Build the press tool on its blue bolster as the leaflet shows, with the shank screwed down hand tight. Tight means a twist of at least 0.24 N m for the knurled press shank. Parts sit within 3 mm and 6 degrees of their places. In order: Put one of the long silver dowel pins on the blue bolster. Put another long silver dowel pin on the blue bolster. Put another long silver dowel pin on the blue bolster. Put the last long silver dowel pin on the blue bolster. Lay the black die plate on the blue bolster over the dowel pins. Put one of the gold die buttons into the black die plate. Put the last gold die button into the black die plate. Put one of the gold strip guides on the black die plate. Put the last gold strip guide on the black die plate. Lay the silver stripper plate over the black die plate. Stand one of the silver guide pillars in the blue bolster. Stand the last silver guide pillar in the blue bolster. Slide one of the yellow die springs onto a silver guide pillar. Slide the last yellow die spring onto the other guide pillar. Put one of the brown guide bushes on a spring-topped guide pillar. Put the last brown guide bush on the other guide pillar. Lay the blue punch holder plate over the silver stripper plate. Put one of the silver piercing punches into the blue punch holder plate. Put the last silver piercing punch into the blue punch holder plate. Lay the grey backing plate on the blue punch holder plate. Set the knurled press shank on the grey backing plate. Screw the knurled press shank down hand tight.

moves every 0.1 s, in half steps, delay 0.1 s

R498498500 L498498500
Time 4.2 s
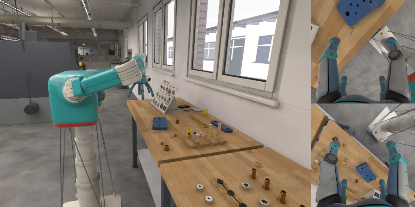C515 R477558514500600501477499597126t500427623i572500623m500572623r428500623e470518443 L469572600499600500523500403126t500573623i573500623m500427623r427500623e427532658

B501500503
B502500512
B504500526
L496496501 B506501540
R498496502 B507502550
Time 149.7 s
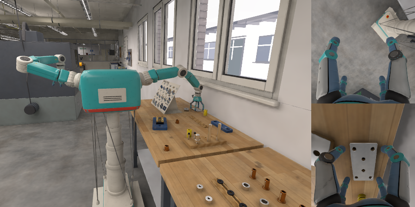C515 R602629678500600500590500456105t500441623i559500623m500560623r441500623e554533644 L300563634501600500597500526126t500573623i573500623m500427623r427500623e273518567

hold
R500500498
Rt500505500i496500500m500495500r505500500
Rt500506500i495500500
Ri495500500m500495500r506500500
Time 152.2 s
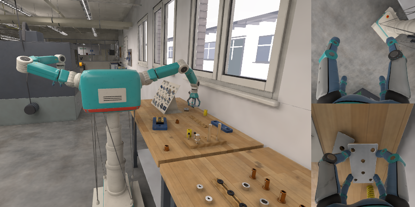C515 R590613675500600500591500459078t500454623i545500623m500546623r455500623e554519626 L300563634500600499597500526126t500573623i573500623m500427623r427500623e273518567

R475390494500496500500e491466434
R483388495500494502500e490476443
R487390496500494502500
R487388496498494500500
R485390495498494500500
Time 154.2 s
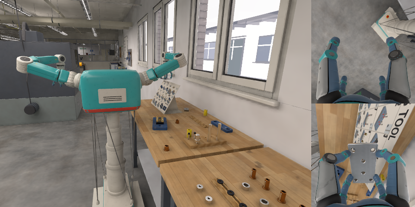C515 R518554692500600499598500478078t500454623i545500623m500546623r455500623e550511628 L300563634500600500597500526126t500573623i573500623m500427623r427500623e273518567

R397504535500494500500
R395502534500494502500e483558619
R395502534502494502500t500537487i448501474m499447474r552501473
R397504533502494500500i448501474m499447474r552501473
R399518531500496500500i448501474m499447474r552501473e445526596
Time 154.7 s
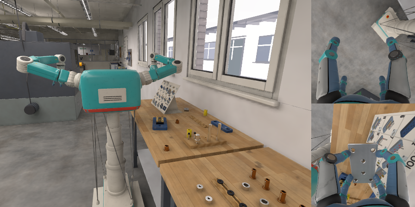C515 R487556702500600499599500484078t500454623i545500623m500546623r455500623e544526659 L300563634500600500597500526126t500573623i573500623m500427623r427500623e273518567

R403532530500496500500i448501474m499447474r552501473e443520581
R421550525500494500500i448501474m499447474r552501473e455528561
R442568518i448501474m499447474r552501473e468534541
R466570510502496502500i448501474m499447474r552501473
R483562503502496502500i448502474m499447474r552501473
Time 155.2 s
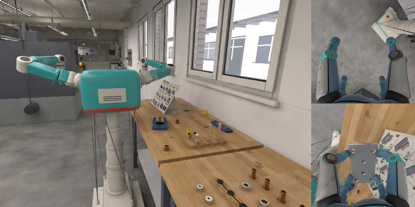C515 R470571708499600499599500487078t500454623i545500623m500546623r455500623e533534675 L300563635501600499597500526126t500573623i573500623m500427623r427500623e273518567

R494546499i448502474m499447474r552502473 L501496496
R498532498500498500500i448502474m499447474r552502473
R500516498i448502474m499447474r552502473
Ri448502474m499447474r552502473
Ri448502474m499447474r552502473
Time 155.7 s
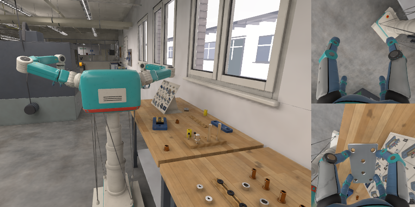C515 R469579708499600499599501489078t500454623i545500623m500546623r455500623e533537675 L300563634501600500597500526126t500573623i573500623m500427623r427500623e273518567

Ri448502474m499447474r552502473
Ri448502474m499447474r552502473
Ri448502474m499447474r552502473
Ri448502474m499447474r552502473
R502494498i448502474m499447474r552502473
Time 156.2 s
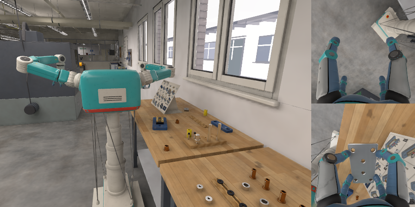C515 R469579708499600499599501489078t500454623i545500623m500546623r455500623e533537675 L300563634501600499597500526126t500573623i573500623m500427623r427500623e273518567

Ri448502474m499447474r552502473
Ri448502474m499447474r552502473
Ri448502474m499447474r552502473
Ri448502474m498447474r552502473
Ri448502474m498447474r552502473 B499500497
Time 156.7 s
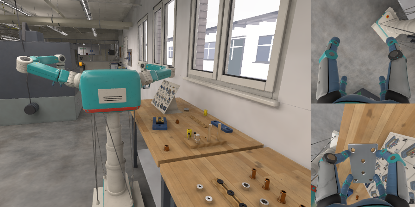C515 R470579708499600499599501489078t500454623i545500623m500546623r455500623e534537675 L300563634501600499597500526126t500573623i573500623m500427623r427500623e273518567

Ri448502474m498447474r552502473 B493500489
Ri448502474m498447474r552502473 B485500478
Ri448502474m498447474r552502473 L503496492 B478500466
R504494490i448502474m498447474r552502473 B470500453
Ri448502474m498447474r552502473 B463500439
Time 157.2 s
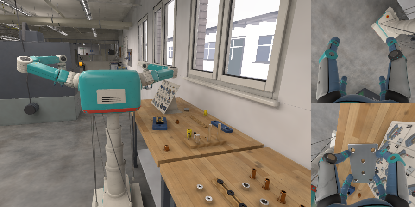C515 R479579694499600499598501482078t500454623i545500623m500546623r455500623e541537656 L305563633500600499598500519126t500573623i573500623m500427623r427500623e273518568

Ri448502474m498447474r552502473 L500498500 B458500428
Ri448502474m498447474r552502473 B454499418
R502496498i448502474m498447474r552502473 L500498500 B450499408
Ri448502474m498447474r552502473 B447499399
Ri448502474m498447474r552502473 L501496496 B446498396
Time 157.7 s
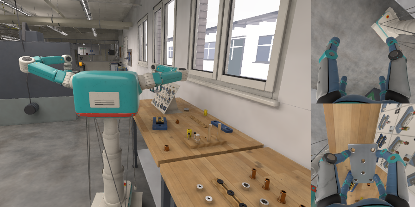C515 R503579651499600499592501460078t500454623i545500623m500546623r455500623e554537600 L319563632500600499600500497126t500573623i573500623m500427623r427500623e274518576

R498496498i448502474m498447474r552502473 L500498498 B447497395
Ri448503474m498447474r552502473 L502498502500502500500 B448497394
Ri448503474m498447474r552502473 L500498500 B451496397
Ri448503474m498447474r552503473 B455495404
Ri448503474m498447474r552503473 B460494409
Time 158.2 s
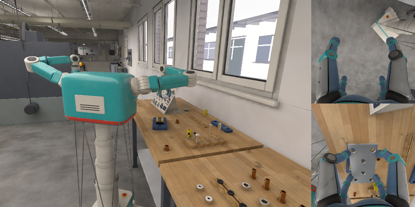C515 R520579593499600500577501436078t500454623i545500623m500546623r455500623e555537536 L338563627500600499595500468126t500573623i573500623m500427623r427500623e278518585

Ri448503474m498447474r552503473 B466493417
Ri448503474m498447474r552503473 B472493427
Ri448503474m498447474r552503473 L498500502 B480493436
R499498504i448503474m498447474r552503473 B487492449
Ri448503474m498447474r552503473 B494491466
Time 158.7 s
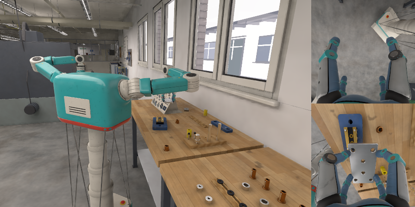C515 R523579567499600500567501426078t500454623i545500623m500546623r455500623e549537500 L348563626500600499589500455126t500573623i573500623m500427623r427500623e283518594

R499498504i448503474m498447474r552503473 L498498502500498500500
Ri448503474m498447474r552503473
R496496501i448503474m498447474r552503473 L496498497
Ri448503474m498447474r552503473
Ri448503474m498447474r552503473
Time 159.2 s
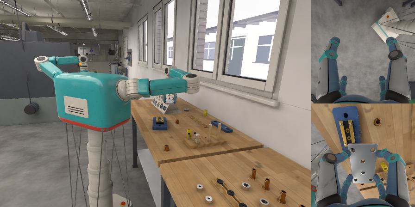C515 R524579563499600500564501423078t500454623i545500623m500546623r455500623e548537496 L351563627500600499588500452126t500573623i573500623m500427623r427500623e286518597

Ri448503474m498447474r552503473
Ri448503474m498447474r552503473
Ri448503474m498447474r552503473
Ri448503474m498447474r552503473
R498500500i448503474m498447474r552503473 B500500500
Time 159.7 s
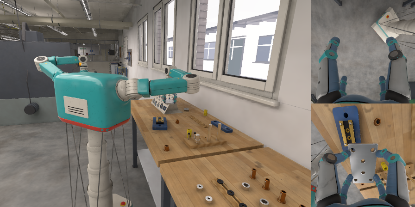C515 R524579563499600500564501423078t500454623i545500623m500546623r455500623e548537496 L351563628500600499588500452126t500573623i573500623m500427623r427500623e286518597

R491514507i448503474m498447474r552503473
R481530515500498500500i448503474m498447474r552503473
R472546523500496500500i448503474m498447474r552503473
R467558529500494500500i448503474m498447474r552503473
R464566532500494500500t500536488i448503475m498447475r552503474
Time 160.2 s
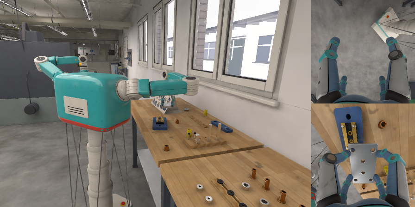C515 R519589568499600499566500425078t500454623i545500623m500546623r455500623e548543502 L351563628500600499588500452126t500573623i573500623m500427623r427500623e286518597

R464568534i448503475m498447474r552503473
R464564530500496498500i448503475m498447474r552503473
R467558529500496498500i448503475m498447474r552503473
R474546524502496500500i448503475m498447474r552503473
R478538519502496500500i448503475m498447474r552503473
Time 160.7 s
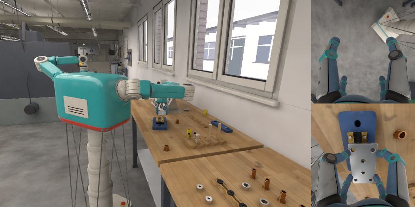C515 R510606577499600500569500428078t500454623i545500623m500546623r455500623e545554513 L351563628500600499588500452126t500573623i573500623m500427623r427500623e286518597

R484528511i448503475m498447474r552503473
R486518508500498500500i448503475m498447474r552503473
R493508505i448503475m498447474r552503473
R498500502i448503475m498447474r552503473
Ri448503475m498447474r552503473
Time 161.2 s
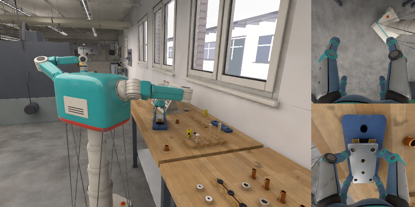C515 R507612579499600500570500429078t500454623i545500623m500546623r455500623e544557516 L351563628500600499588500452126t500573623i573500623m500427623r427500623e286518597

Ri448503475m498447474r552503473
Ri448503475m498447474r552503473
Ri448503475m498447474r552503473
Ri448503475m498447474r552503473
Ri448503475m498447474r552503473
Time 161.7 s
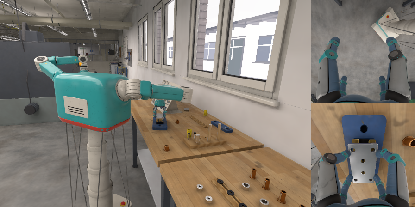C515 R507612579499600500570501429078t500454623i545500623m500546623r455500623e544557516 L351563628500600499588500452126t500573623i573500623m500427623r427500623e286518597

Ri448503475m498447474r552503473
Ri449503475m498447474r552503473
Ri449503475m498447474r552503473
Ri449503475m498447474r552503473
Ri449503475m498447474r552503473
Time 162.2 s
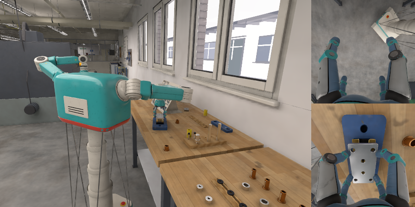C515 R507612579499600500570501429078t500454623i545500623m500546623r455500623e544557516 L351563628500600499588500452126t500573623i573500623m500427623r427500623e286518597

Ri449503475m498447474r552503473
R500500502500502500500i449503475m498447474r552503473
R501502504i449503475m498447474r552503473
R502504502500502498500i449503475m498447474r552503473
R500506500i449504475m498447474r552503473
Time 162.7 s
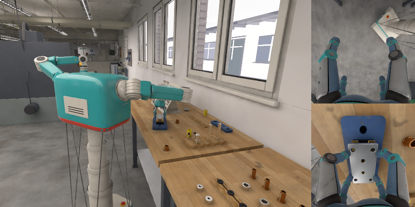C515 R508613580500600500569500428078t500454623i545500623m500546623r455500623e543558516 L351563628500600499588500452126t500573623i573500623m500427623r427500623e286518597

R498508500i449504475m498447474r552503473
R498508500i449504475m498447474r552503473
R498506498i449504475m498447474r552503473
R500506498i449504475m498447474r552503473
R500506498i449504475m498447474r552503473
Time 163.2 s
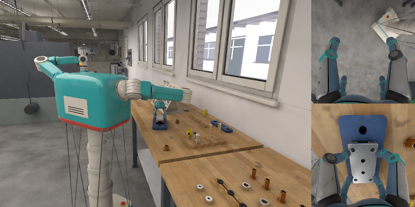C515 R508616580500600500569500428078t500454623i545500623m500546623r455500623e543559516 L351563628500600499588500452126t500573623i573500623m500427623r427500623e286518597

R498506498i449504475m498447474r552503473
Ri449504475m498447474r552504473
Ri449504475m498447474r552504473
R500496500i449504475m497447474r552504473
Ri449504475m497447474r552504473
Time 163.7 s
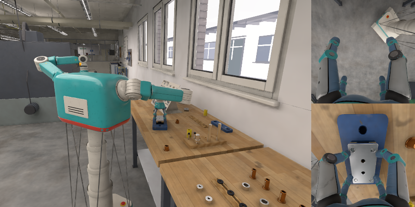C515 R508616580500600500569500428078t500454623i545500623m500546623r455500623e543560516 L351563628500600499588500452126t500573623i573500623m500427623r427500623e286518597

Ri449504475m497447474r552504473
Ri449504475m497447474r552504473
Ri449504475m497447474r552504473
Ri449504475m497447474r552504473
R498498500t500521496i468502492m498467491r533502491
Rt500502500i497500500m500496500r504500500
Rt500499500i501500500m500501500r499500500
Rt500498500i502500500m500502500r498500500
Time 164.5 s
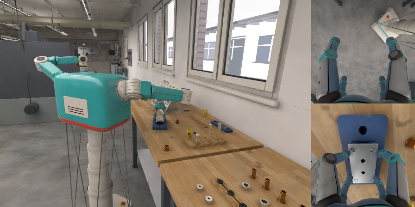C515 R508616580500600500569500428083t500452623i548500623m500548623r453500623e543560517 L351563628500600499588500452126t500573623i573500623m500427623r427500623e286518597

Rt500497500i502500500m500502500r498500500
Rt500494500i506500500m500505500r494500500
Rt500493500i507500500m500507500r493500500
Rt500496500r494500500
Ri502500500m500502500r498500500
Rt500501500
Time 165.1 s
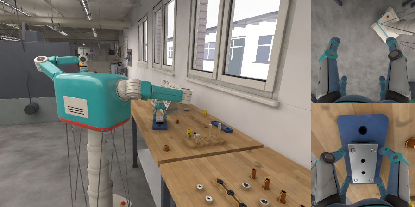C515 R508616580500600500569500428096t500446623i555500623m500555623r446500623e543560517 L351563628500600499588500452126t500573623i573500623m500427623r427500623e286518597

Rm500499500
hold
R500496498
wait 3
R500474498
R508450491t500504500i496500500m500495500r505500500
R529446471500498500500t500512500i488500500m500487500r512500500
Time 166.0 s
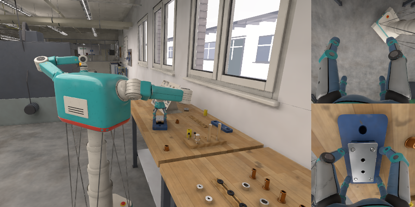C515 R508613580500600500569500428095t500446623i555500623m500555623r446500623e544557516 L351563628500600499588500452126t500573623i573500623m500427623r427500623e286518597

R555454451500496500500i488500500m500487500r512500500
R572462435500496500500i488500500m500488500r512500500
R577468430500496500500t500504500i488500500m500488500r512500500
R577472430500494502500t500504500i488500500m500488500r512500500
R577472430500494502500t500511500i488500500m500488500r512500500
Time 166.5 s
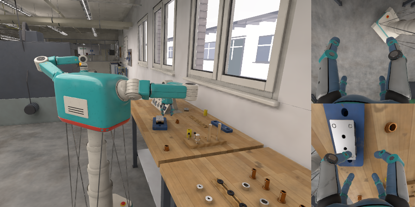C515 R527602563500600500572500431063t500459623i536500623m500535623r464500623e549546494 L351563628500600499588500452126t500573623i573500623m500427623r427500623e286518597

R579472429500494500500t500511500i488500500m500488500r512500500
R579472431t500511500i489500500m500490500r511500500
R579470432500496500500t500511500i495500500m500495500r505500500
R579470429498494500500t500505501i497500500
R577472428500494500500t500508497i485500494m500486494r514500494
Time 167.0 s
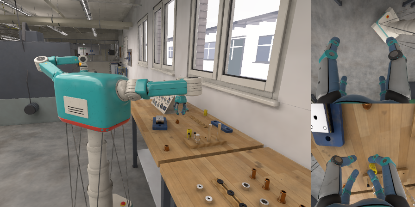C515 R549594545500600500576500434035t500475623i524500623m500524623r476500623e546534472 L351563628500600499588500452126t500573623i573500623m500427623r427500623e286518597

R579472429500496500500t500503500i497500500m500498500r502500500
R579472431500496500500t500509497i489500496m500489496r511500496
R579470432500494500500t500516493i481500490m500481490r519500490
R577472432500494500500t500499501i505500502m500504502r496500502
R579472429498496500500
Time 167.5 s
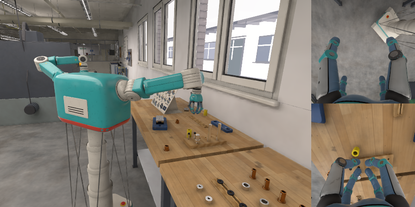C515 R571587526500600501579501438007t500488618i508500617m500508617r492500617e539524461 L351563628500600499588500452126t500573623i573500623m500427623r427500623e286518597

R579472429498496500500
R579472431500494500500r493500502
R574474434500494500500
R569480439500496500500i501500500
R553500452500496500500m500501500
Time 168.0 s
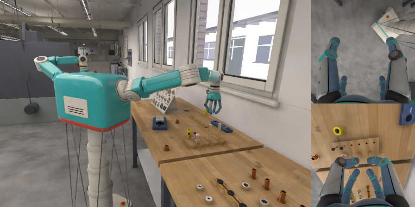C515 R590581509500600500581501441029t500479623i521500623m500521623r479500623e538523459 L351563628500600499588500452126t500573623i573500623m500427623r427500623e286518597

R539522464
R522530481498498498500
R507528493
R502514498500498500500
R500502498
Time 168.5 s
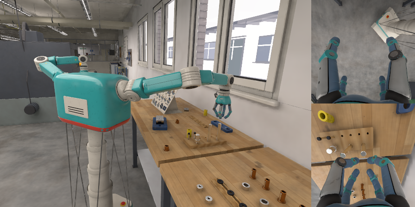C515 R598587503500600500582500443029t500479623i522500623m500522623r478500623e540526460 L351563628500600499588500452126t500573623i573500623m500427623r427500623e286518597

hold
hold
R498498500
hold
hold
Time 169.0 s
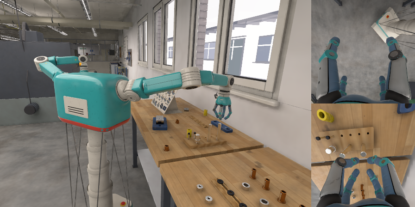C515 R598588503500600500582501443029t500479623i522500623m500522623r478500623e540526460 L351563628500600499588500452126t500573623i573500623m500427623r427500623e286518597

hold
R499510506
R498522512500500498500
R498532514
R498536512
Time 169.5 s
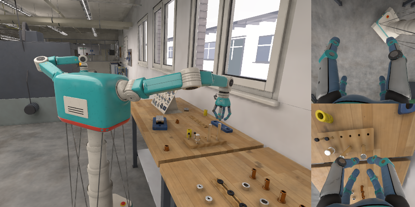C515 R598591504500600500582500443029t500479623i522500623m500522623r478500623e540527461 L351563628500600499588500452126t500573623i573500623m500427623r427500623e286518597

R499538508
R500536502
R498532500
R500526498
R500518498
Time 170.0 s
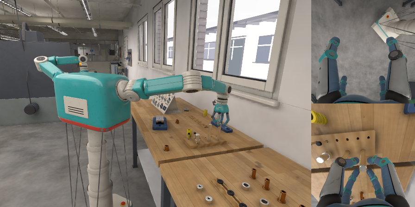C515 R598602506500600500582500443029t500479623i522500623m500522623r478500623e542531462 L351563628500600499588500452126t500573623i573500623m500427623r427500623e286518597

R500514500
hold
hold
Rt500504500i496500500m500496500r504500500
Ri495500500m500495500r505500500
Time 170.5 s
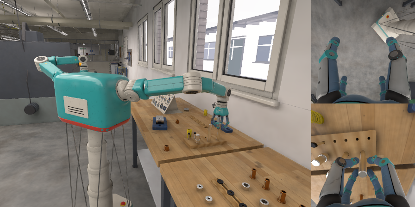C515 R598604506500600500582500443028t500479623i521500623m500521623r479500623e542532462 L351563628500600499588500452126t500573623i573500623m500427623r427500623e286518597

Rt500505500i495500500m500495500
Rt500505500i495500500m500495500r505500500
Rt500505500i495500500m500495500r505500500
Rt500505500i495500500m500495500r505500500
Rt500501500i495500500r503500500
